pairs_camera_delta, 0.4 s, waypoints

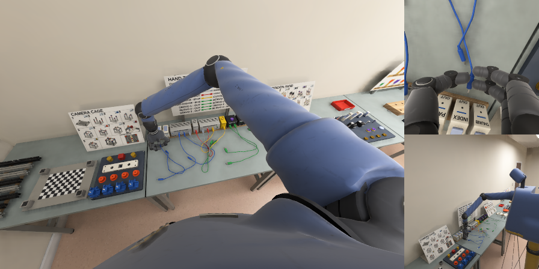R -304 91 992, 1 61 79, -90 35 -27, 3, tips 0 -14 158, 15 11 160, -15 12 160. Base. Head -12 52. Camera 889, 0 -61 -79

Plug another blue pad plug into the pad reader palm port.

position x=+21 y=-30 z=-28 rotation rx=+0.0 ry=+1.9 rz=-0.2 grip=-3 thumb thumb_x=+0 thumb_y=+6 thumb_z=-3 index index_x=+0 index_y=-5 index_z=-2 middle middle_x=+0 middle_y=-5 middle_z=-2 | base forward=+0 left=+0 turn_left=+0.0
